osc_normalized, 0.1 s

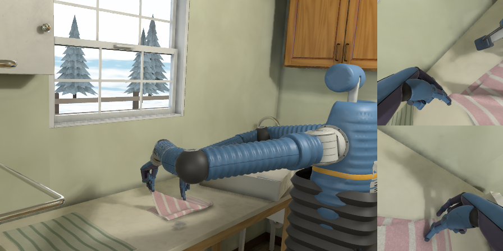R 734 210 17, -6 4 -100, 82 -56 -8, 27, tips 16 11 144, 15 73 142, 6 34 79, -9 32 71. L 721 456 117, -5 0 -100, -100 0 5, 0, tips 17 -33 144, 16 -49 142, 6 -38 67, -9 -35 57. Camera -521 1585 703, 66 -73 -16, -73 -68 5

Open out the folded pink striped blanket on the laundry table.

[-0.005, 0.002, 0.002, 0.000, 0.000, 0.000, 0.54, -0.001, 0.023, 0.003, 0.002, -0.013, -0.002, 0.000, 0.000, 0.000, 0.000, 0.000, 0.000, 0.000, 0.000, 0.000, 0.000, 0.000, 0.000, 1.00, 0.000, 0.000, 0.000, 0.000, 0.000, 0.000, 0.000, 0.000, 0.000, 0.000, 0.000, 0.000]
